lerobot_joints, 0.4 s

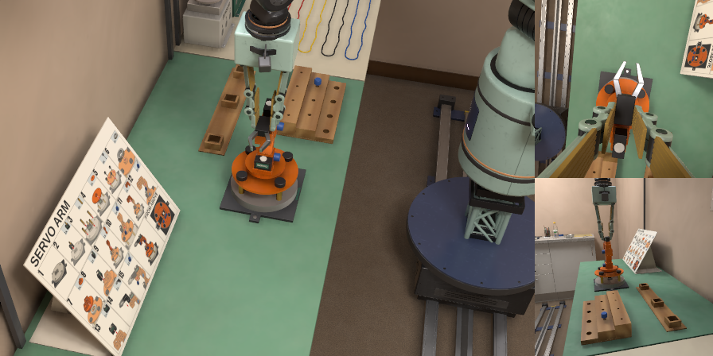R joints -41 34 87 -1 60 -48, 652 534 267, 0 -3 -100, 100 0 0, 28. Torso joints 54. Base. Camera 426 1780 1339, 12 -70 -71, -98 -20 4
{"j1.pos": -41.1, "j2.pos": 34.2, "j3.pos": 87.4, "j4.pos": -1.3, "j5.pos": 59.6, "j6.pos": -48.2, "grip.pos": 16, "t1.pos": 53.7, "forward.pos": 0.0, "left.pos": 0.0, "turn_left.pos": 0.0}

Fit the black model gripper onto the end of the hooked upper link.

{"j1.pos": -41.1, "j2.pos": 34.2, "j3.pos": 88.1, "j4.pos": -1.3, "j5.pos": 58.6, "j6.pos": -48.2, "grip.pos": 25, "t1.pos": 53.7, "forward.pos": 0.1, "left.pos": 0.2, "turn_left.pos": 0.0}
